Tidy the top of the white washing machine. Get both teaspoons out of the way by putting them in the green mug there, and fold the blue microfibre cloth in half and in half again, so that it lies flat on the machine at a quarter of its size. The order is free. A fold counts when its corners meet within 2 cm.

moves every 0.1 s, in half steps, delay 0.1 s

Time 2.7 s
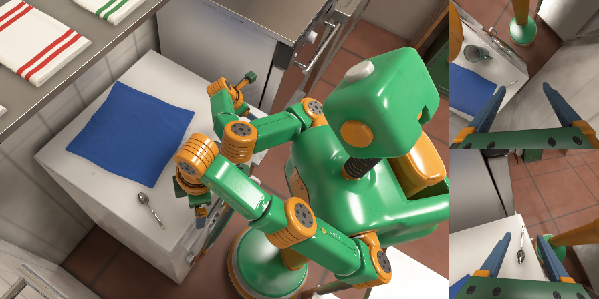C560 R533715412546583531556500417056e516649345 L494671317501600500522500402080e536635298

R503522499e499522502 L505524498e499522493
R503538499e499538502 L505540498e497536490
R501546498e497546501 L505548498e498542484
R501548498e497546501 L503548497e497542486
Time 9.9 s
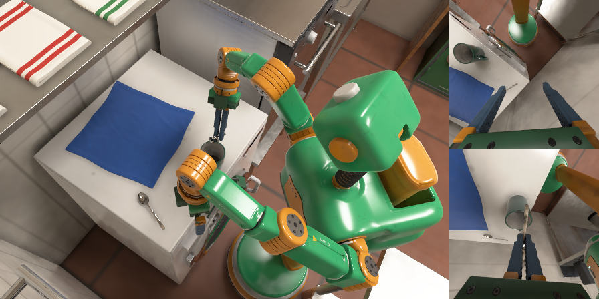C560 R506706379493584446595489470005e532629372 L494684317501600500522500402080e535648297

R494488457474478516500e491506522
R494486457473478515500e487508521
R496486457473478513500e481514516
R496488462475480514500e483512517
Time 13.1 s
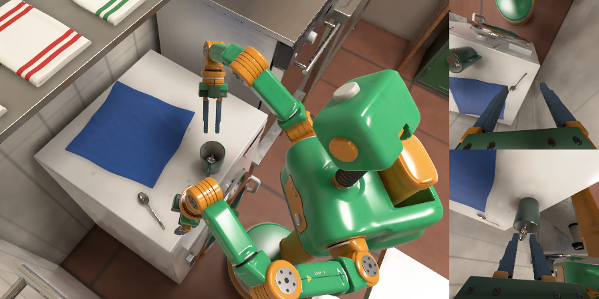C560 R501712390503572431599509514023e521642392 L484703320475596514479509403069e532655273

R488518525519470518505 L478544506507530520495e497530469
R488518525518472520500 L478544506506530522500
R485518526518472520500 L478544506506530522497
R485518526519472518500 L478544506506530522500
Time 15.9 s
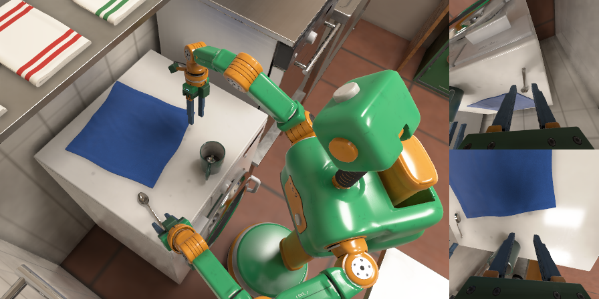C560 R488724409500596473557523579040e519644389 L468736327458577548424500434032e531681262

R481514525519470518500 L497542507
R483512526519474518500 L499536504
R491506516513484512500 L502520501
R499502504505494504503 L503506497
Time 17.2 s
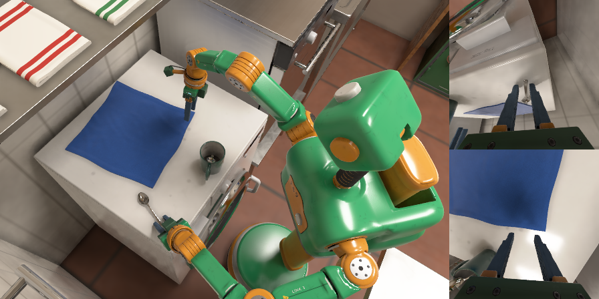C560 R483729417487599490528513595044e519644389 L467744329458577549424500435022e530687266

R478514523519472518500 L498504495500500500494
R478510522519474518500
R488506513513482512500 L498504495498498499496
L500498496e497488501
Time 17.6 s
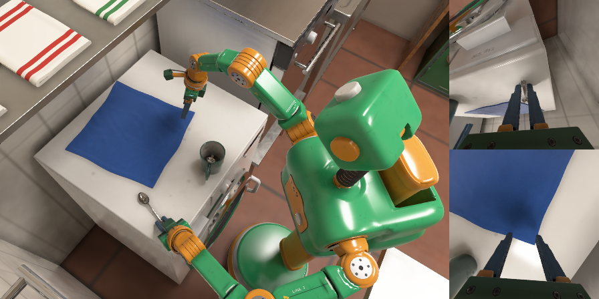C560 R478732423476597500507502600049e521643392 L468744329458576550424501435012e531688266

L501468498498498499497
R503498499 L502432501501498498500
L511422504504494495500
L518430509507488488500
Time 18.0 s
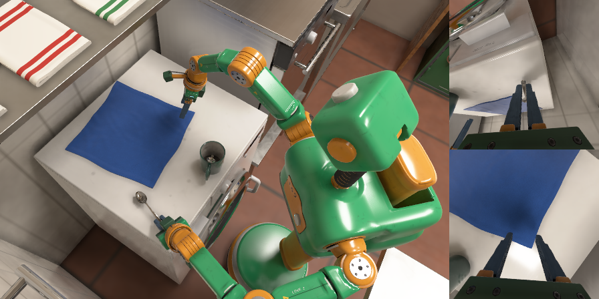C560 R477732423474597501503500600049e521643393 L467737328458577548425501434008e530683265

L522442515510484480500
L522450520512480477500
R501500498 L522456520512478475500
L524458520513478473500
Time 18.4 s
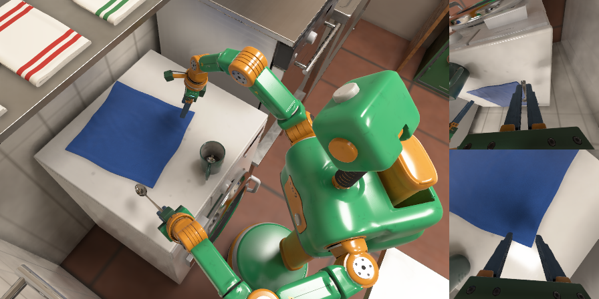C560 R477732424474597501504500600049e521643393 L471724331463579548434514426008e529676266

L526458521514478471500
L527456519513478473500e497472518
L526456521513478473500
L524458520513478473500
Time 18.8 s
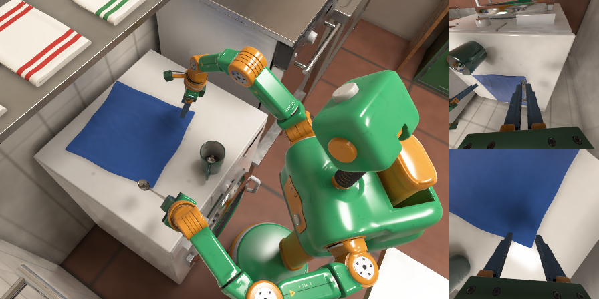C560 R477732423474597501504500600049e521643393 L476714336472582550455534418008e529668270

L524458520515478474500
L524458520515478474500
L526458521513478473500
L526456521513476473500
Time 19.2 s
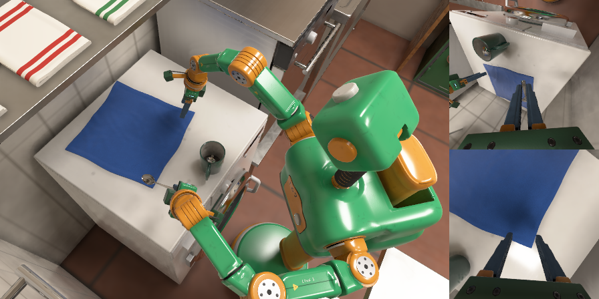C560 R477732424474597501504500600049e521643393 L480706340480582553475548416008e529665272

L526456521513476473500
L526456521513478473500
L524456520515478474500
L524458520515478474500
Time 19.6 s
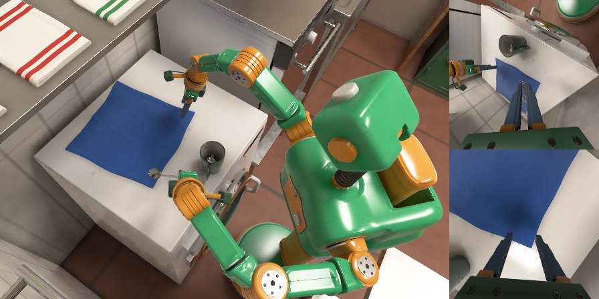C560 R477732424474597501504500600049e521643393 L486696346488581558504558419008e529660277

L528464522512478475500
L530468527513478473500
L533478530513478473500e504488506
L536486534513478473500
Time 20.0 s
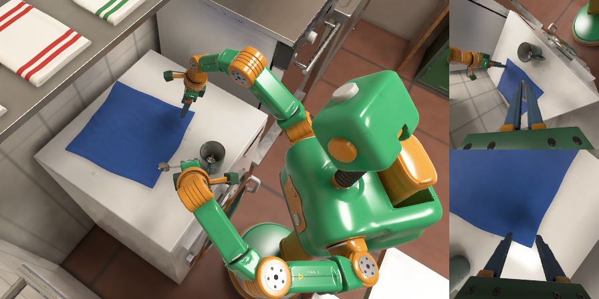C560 R477732423474597501504500600049e521643393 L490689350493578562526562426008e529658279

L540492535515478474500
L539494537515478474500
L539494537513476473500
L539494537513478473500
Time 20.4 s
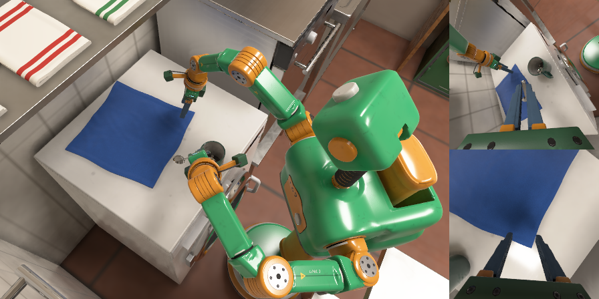C560 R477732423474597501504500600049e521643393 L499686359498573569553559440008e530657278

L539494537515478474500
L539494537515478474500
L540494535513478473500
L539494537513478473500
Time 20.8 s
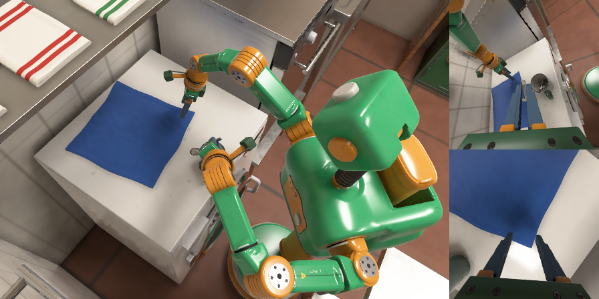C560 R477732424474597501504500600049e521643393 L505685366499567574572552453008e530656278

L539492537515478474500
L536492534514480475500
L524496520509488484500
hold
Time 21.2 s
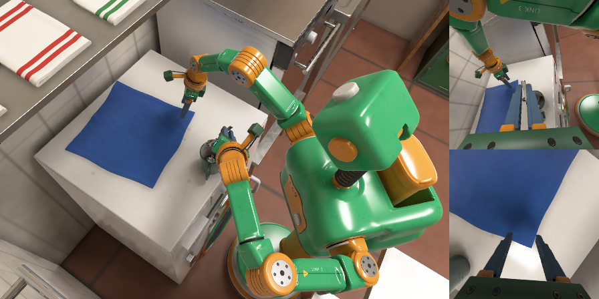C560 R477732424474597501504500600049e521643393 L513684374499561579587539471008e531654279

hold
hold
hold
L500538496e497508497
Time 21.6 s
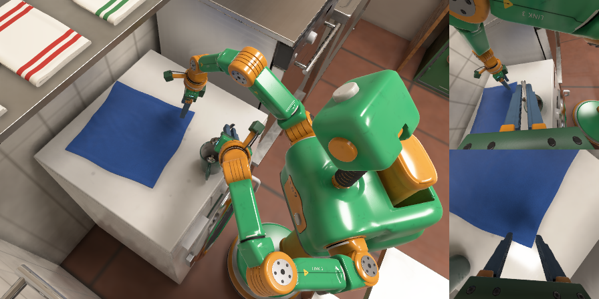C560 R477732423474597501504500600049e521643393 L514684375500560580589537473008e531654279

L498576495e490528494
L493588495
L491584496
L490578498
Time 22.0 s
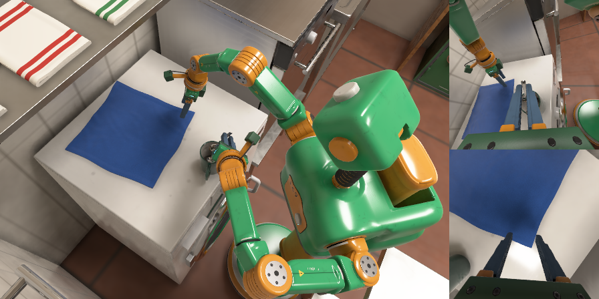C560 R477732424474597501504500600049e521643393 L513696375500559581589538473008e529659278

L492570499
L494560500
L494552500497498501512
L496530499
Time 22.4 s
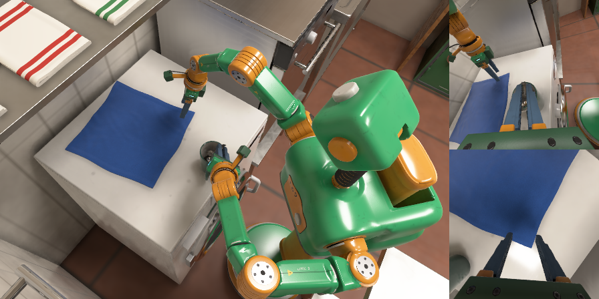C560 R477732424474597501504500600049e521643393 L510712376500559581589538473008e527669279

hold
L503500497500500500500
hold
hold
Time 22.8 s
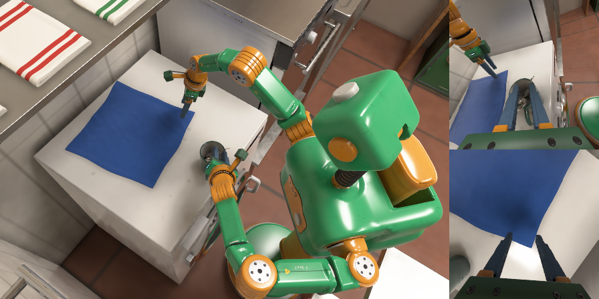C560 R477732423474597501504500600049e521643393 L510716376499560580589538473020e526671279

R499518497500500500494 L503480482
R494538498 L504462463
R493544497500500500494 L503452454
R495540496 L503448454
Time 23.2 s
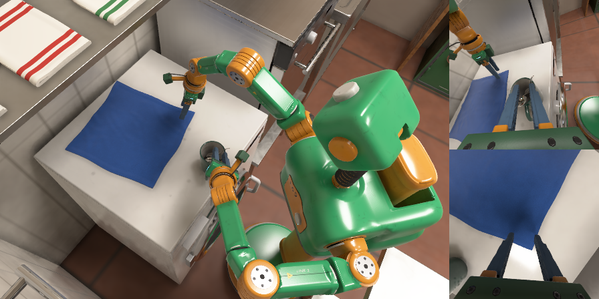C560 R476736424474597501504500600043e520646394 L510712372499560580589538473020e527669275

R497534497499500502494 L504444457
R501528498 L507446460
R502516501 L506464474
R503510499500500500497
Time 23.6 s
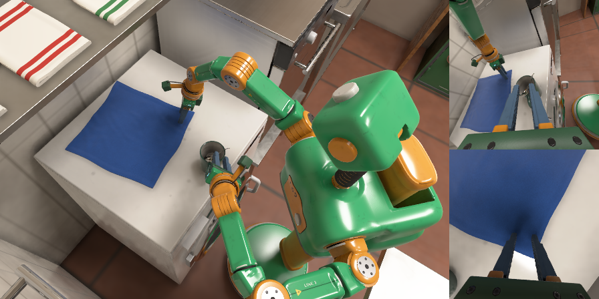C560 R475744423474597501504500600031e517651396 L510701362499560580589538473020e530664267

hold
hold
hold
hold
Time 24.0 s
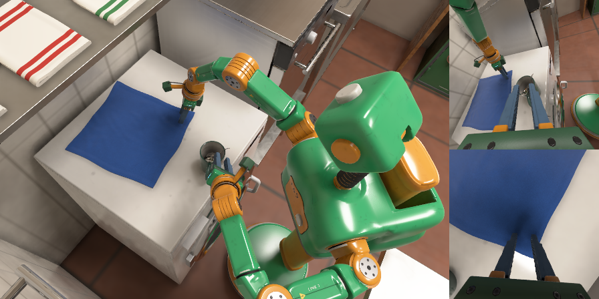C560 R475744423474597501504500600029e517651396 L510699361499560580589538473020e531664266

L497500501
R500510500500500500500 L497500503
L497502503
hold
L499500502
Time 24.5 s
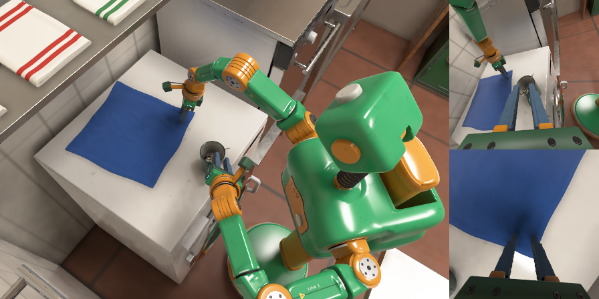C560 R475744423474596501504500600029e517651396 L510699361499560580589538473020e530665267

hold
R503510499500502500500 L499500493501496498505e506492491
R513508490500506500500 L494498465505484493500e519488463
R523506479498512499500 L491496436507474488506
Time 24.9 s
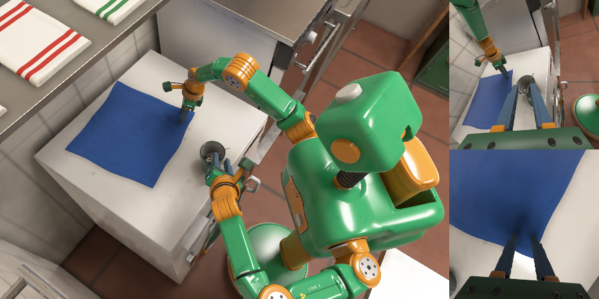C560 R475744423473596502505499600029e517651396 L509699360498559581590537475025e531664266

R534506468499516497500 L492494423508470486500
R541506463501520498500 L493494422508468486506
R547506458500522500500 L491496421506468485500
R547506458498522499500 L490496423506468485506
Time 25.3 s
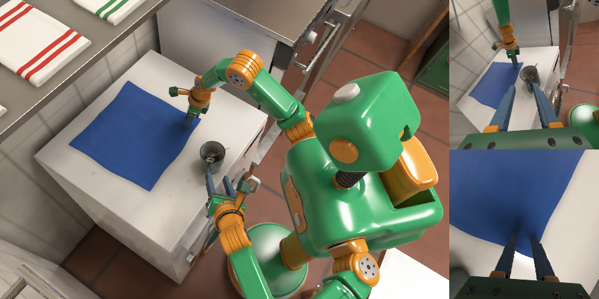C560 R482744415473596506519499598028e520644393 L506698342483555582596527502037e542663249

R543506461499520497500 L490496423506468485500
R540506464499518497500e507484483 L490496423508468486505
R537506467499516497500e499490476 L490498423509468484500
R531506476499512497500e493494474 L493498432506472485500
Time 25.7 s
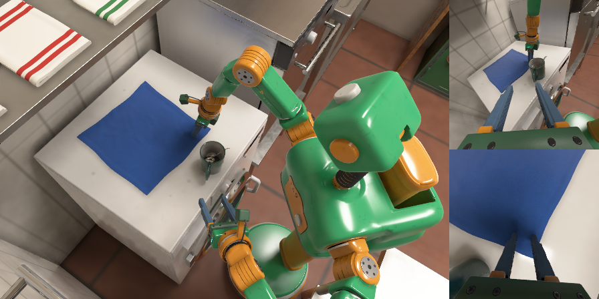C560 R489744408474596509531500595028e523641391 L504697328471553580596517523048e551664240

R518506488e492500482 L497500460501484492500
hold
hold
L501500503500500500500
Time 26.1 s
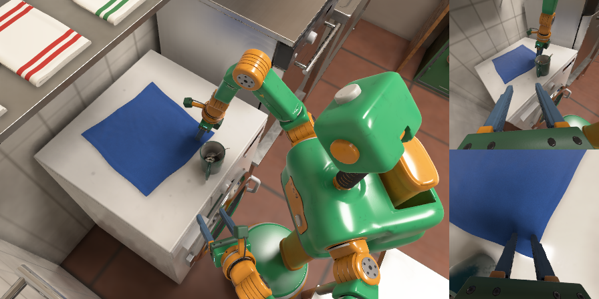C560 R492744406475596509535500594028e522639388 L503697320466553578594512533048e558665236

hold
R504500501500500500503 L499500491501496498506
R504486501 L496498462503484493500
R494476509501500503505 L494496435507474488510
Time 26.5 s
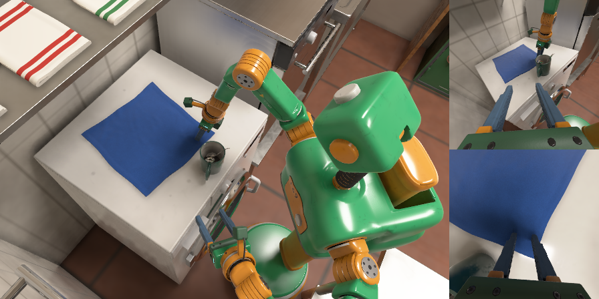C560 R492743406475596509535500594031e523639387 L502697319465553577593511535054e559665236

R471476534504500517500e510494517 L493496422508470486500
R451482558508498529504e505508541 L494498429507472488500
R442486576511498532500e485524522 L498500462503482493500
R432484583512498535504e472534506 L499500491
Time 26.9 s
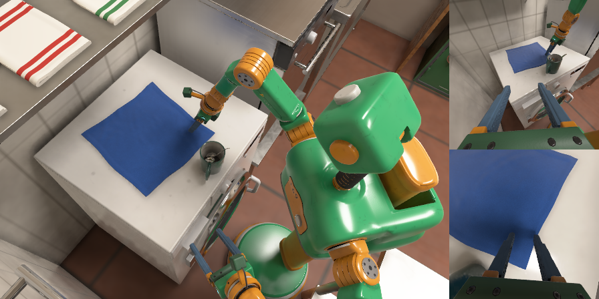C560 R485739415463592512534501594040e523639388 L500696304454552572585500553060e569668232

R427482585513498538500e471540512
R431480582515498538505e476542523
R433478581515498538500e483544532
R436478580515498538504e488550540
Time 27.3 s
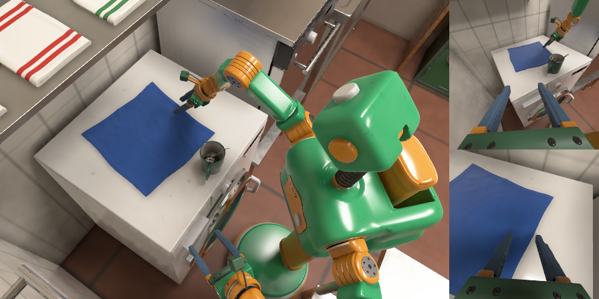C560 R470736432441578519532501595049e519646392 L500696304454553571584500554060e570668232

R438480579513498538500
R436480580513498538504
R436480580513500538500
R444480570512500535500e495576528
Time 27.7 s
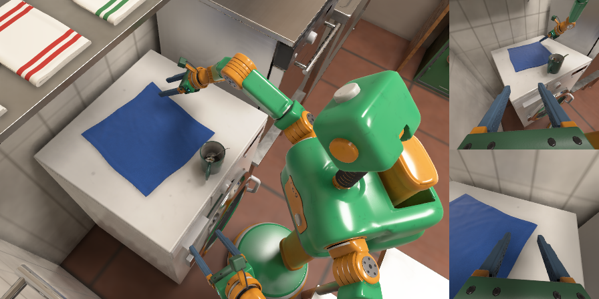C560 R457732449423559524530501596057e517658402 L500696304454553571584500554060e570668232

R468486541508500523500e494554510
R492492514
R502494501
L503500497
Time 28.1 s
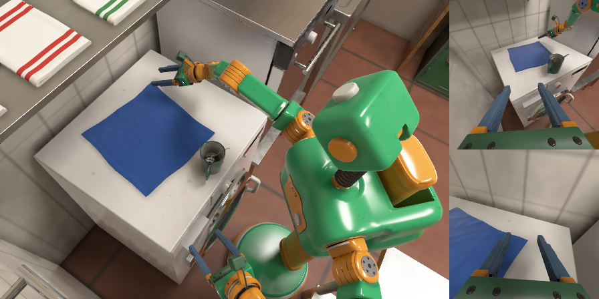C560 R451730457416548526529500596057e517668406 L500696304454553571584500554060e570668232

hold
hold
R502500501 L503500499
L503500497
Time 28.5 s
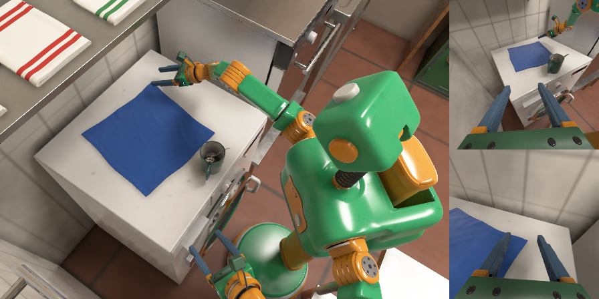C560 R451730457416547526530500596057e517668406 L500696304454553571584500554060e570668232

hold
L505500498
hold
R501498498500500500494 L503500499
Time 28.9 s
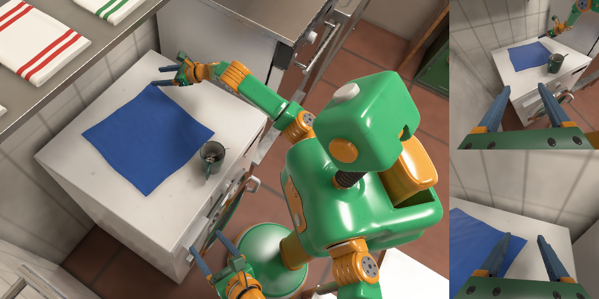C560 R451730457416547526530500596057e517668406 L500696304454553571584500554060e570668232

R491510505
R474528516500500500494e493562501
R470542520e499586502
R475546514500500500494e510586506
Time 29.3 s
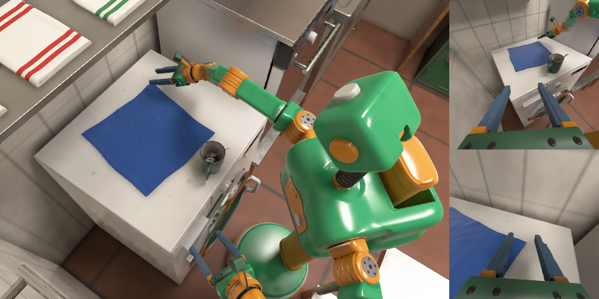C560 R446735460416547526529500596045e517679406 L500696304454553571584500554060e570668232

R487542510e520576508
R496538505499502502497e526568510
R502528501e524550510
Re513524505
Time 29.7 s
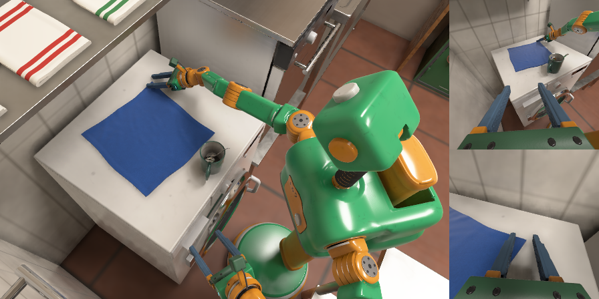C560 R444741462415546526529501596036e520690408 L500696304454553571584500554060e570668232

hold
hold
R500512500501500496488
R498510495
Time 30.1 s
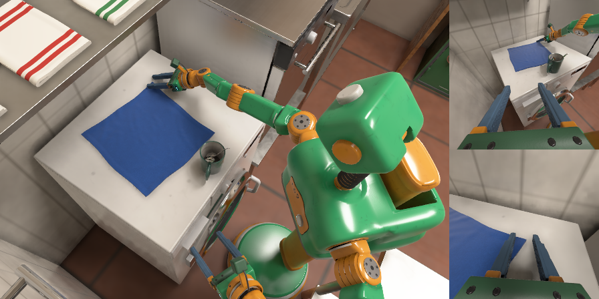C560 R444741461415545526529501596027e522693409 L501696303454553571584500554060e570668232

R499508493502500494490
R497508490501498496490
R497508490501500496493
R497508486500500496493e484496481
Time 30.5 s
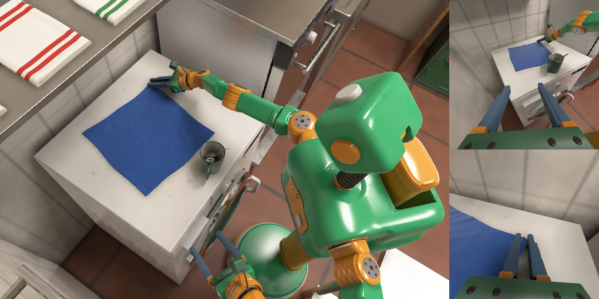C560 R443741459415545526529500596006e519690407 L501696303454553571584500554060e570668232

R498508488e487500480
R499508493
R500502494
R508468486501494498500
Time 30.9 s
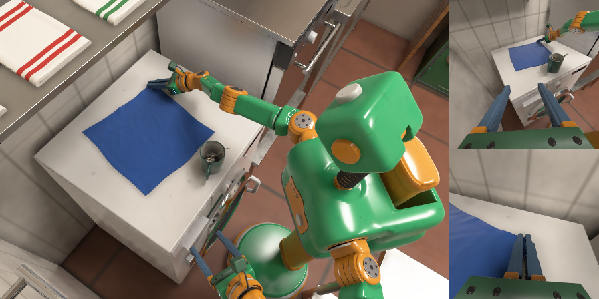C560 R443741457415546526530500595004e517690403 L501696303454553571584500554060e570668232

R516426476501490496500
R527402465500486496500
R537402461498480495500
R542414459499472493500
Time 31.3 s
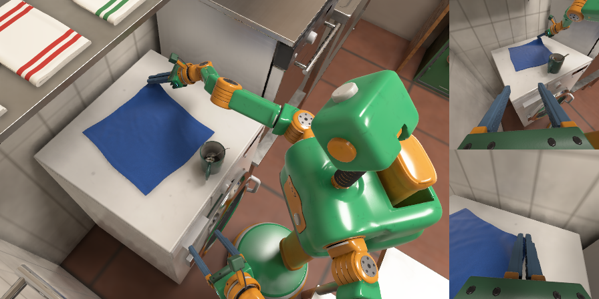C560 R446727452415549519522500598004e511675398 L500696304454553571584500554060e570668232

R542430459499468491500
R540450460499466491500
R537464461502464490500
R538476464502462490500
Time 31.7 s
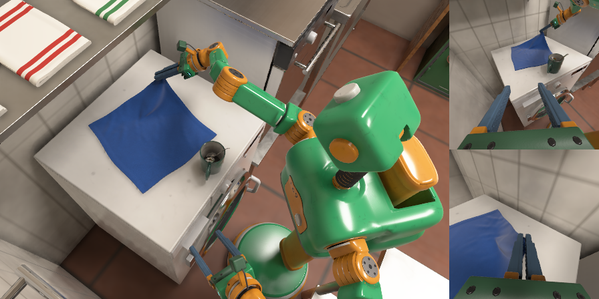C560 R455714443417555500500499600004e512663396 L500696304454553571584500554060e570668232

R539480466502462490500
R539484466500464489500
R538484465500464489500
R539488468502462490500
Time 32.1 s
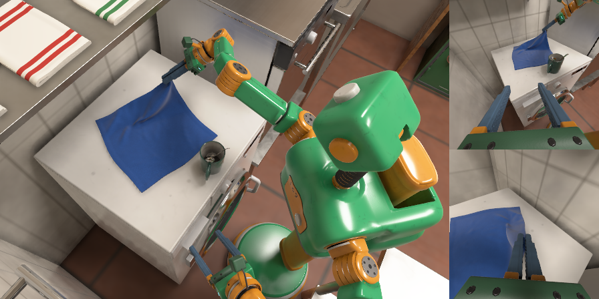C560 R462711436424562480473499596004e514660398 L500696304454553571584500554060e570668232

R538492470504462491500
R535498471504464491500
R533502472506464491500
R532506474507462492495e510502517
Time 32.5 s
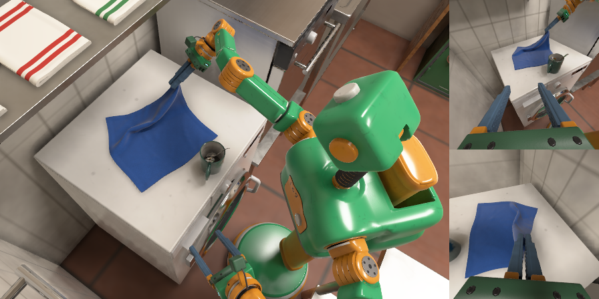C560 R469710430437568463449499586004e516661402 L500696304454553571584500554060e570668232

R531510476507464492500e510498517
R531510476507464492500e509498514
R531510476507464492500e506502513
R530510478507464492500e506502511
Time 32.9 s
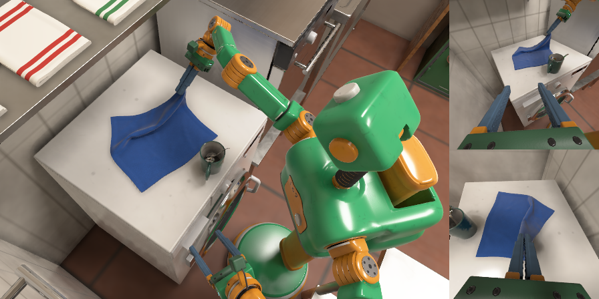C560 R476712424454574451426498567002e518660405 L500696304454553571584500554060e570668232

R530512478507464492500e505502509
R530514478507464492500e501504503
R532516478507464492500e497508497
R533522477509464495500e492504493
